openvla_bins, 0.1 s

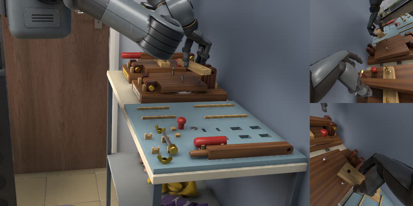R 144 -145 1294, -10 94 32, 84 -9 53, 34, tips 16 12 124, 25 62 125, 6 62 125, -13 42 56. L 82 -288 1580, 9 97 20, -73 -7 68, 56, tips 17 3 124, 28 -95 125, 6 -44 75, -13 -41 66. Base. Camera 1246, 6 -94 -34

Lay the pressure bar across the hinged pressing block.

119 120 142 127 142 131 51 128 128 128 128 128 128 128 128 128 128 128 128 128 128 128 128 128 128 148 128 128 128 128 128 128 128 128 128 128 128 128 128 128 128
